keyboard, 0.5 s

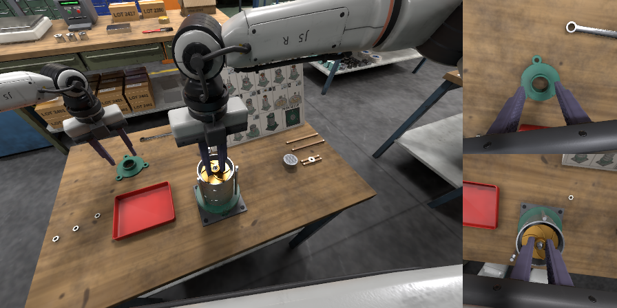R -39 344 243, 0 100 0, 94 0 34, 21. L -358 450 363, 0 100 0, 81 0 59, 56. Base. Head -7 50. Camera 513, 0 77 64, 100 0 0

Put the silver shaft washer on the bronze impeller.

R> r5 z11
